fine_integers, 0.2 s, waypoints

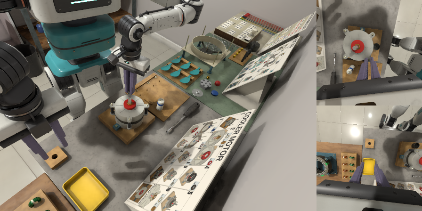R 522 -287 200, 0 0 -100, -13 99 0, 39. L 388 31 123, 0 0 -100, -89 -45 0, 9. Base. Camera 815 -254 654, -43 48 -76, 62 77 13
52157,-28736,19970,-2048,31335,28,3948,38834,3116,12341,26748,-16461,30,917,0,0,0

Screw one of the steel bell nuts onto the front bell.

52144,-28703,20009,-2048,31333,22,3948,38812,3208,12351,25943,-17736,23,2417,-14,8,3
